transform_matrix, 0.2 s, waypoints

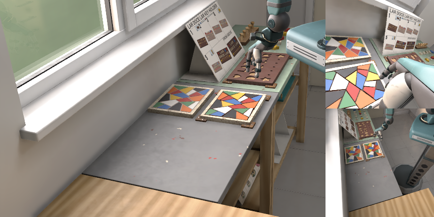R 457 121 166, -10 25 -96, 98 -13 -13, 51, tips 15 2 124, 15 92 125, 7 44 74. Base. Camera -1030 974 866, 85 -28 -44, -34 -94 -8
matrix: 0.163 0.982 -0.098 0.457 0.959 -0.134 0.249 0.121 0.232 -0.134 -0.963 0.166; gripper: 0.051; thumb: 0.015 0.002 0.124; index: 0.015 0.092 0.125; middle: 0.007 0.044 0.074
base: 0.000 0.000 0.000

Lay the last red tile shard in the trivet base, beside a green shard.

matrix: 0.182 0.977 -0.107 0.454 0.957 -0.151 0.246 0.113 0.225 -0.147 -0.963 0.172; index: 0.015 0.092 0.126
